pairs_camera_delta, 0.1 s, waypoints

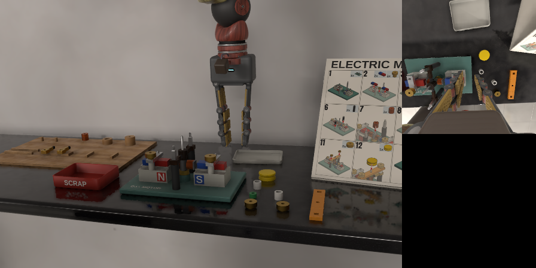R 78 3 981, 6 96 26, 95 3 -31, 30. Camera 376, -5 -97 -26

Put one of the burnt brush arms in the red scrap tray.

position x=-58 y=-30 z=+28 rotation rx=-0.1 ry=-0.1 rz=+0.2
